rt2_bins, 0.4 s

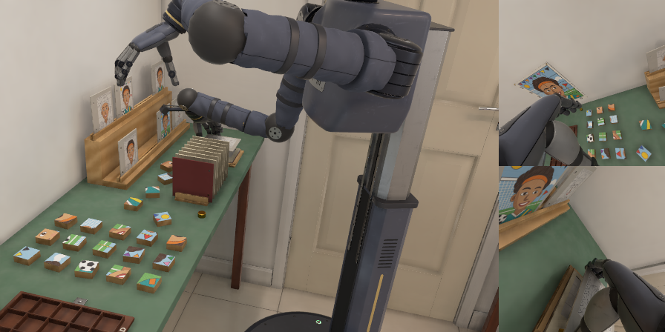R 323 -523 824, -28 7 -96, -35 -94 3, 96, tips 16 -21 118, 21 115 118, 4 110 123, -12 112 119, -28 106 101. L 508 -29 1182, 0 0 -100, -100 0 0, 96, tips 15 12 123, 21 -106 124, 4 -106 125, -13 -107 122, -28 -104 102. Base. Camera 466 1025 1470, -17 -89 -42, -98 15 8

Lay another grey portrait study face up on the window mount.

0 128 128 115 128 128 128 0 129 125 127 128 131 126 128 132 127 127 132 126 128 128 128 128 128 128 128 128 128 0 128 128 128 128 128 128 128 128 128 128 128 128 128 128 128 128 128 128
